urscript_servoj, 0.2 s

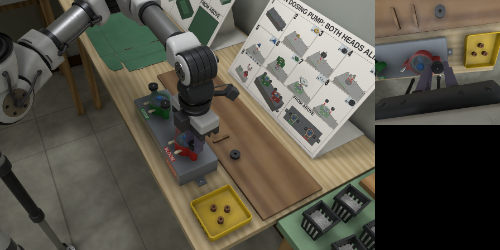R joints -33 103 84 121 76 88 -96, 593 -199 109, 0 0 -100, 12 -99 0, 26. Torso joints 630. Base. Camera 350 -630 706, 32 60 -73, 89 -46 0
servoj([-0.5746, 1.8008, 1.4696, 2.1201, 1.3224, 1.5334, -1.6740])
rq_move(196)
set_torso([0.630])
set_base([0.000, 0.000, 0.0000])

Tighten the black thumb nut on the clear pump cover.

servoj([-0.5739, 1.7546, 1.4436, 2.1237, 1.3474, 1.5787, -1.2041])
rq_move(219)
